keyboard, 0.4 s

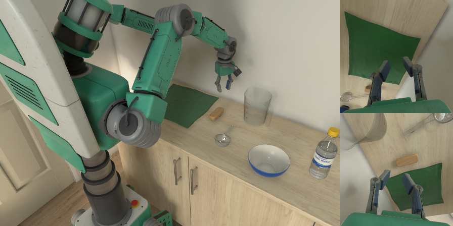R 204 684 1085, 2 100 1, -94 2 -35, 32. L -38 684 1287, 1 100 2, 12 -2 99, 32. Base. Camera 837, -4 60 80, 100 7 0

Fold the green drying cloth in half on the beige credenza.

R> a11 f48 w64 q16 L> d3 f48 w42 i1 e14
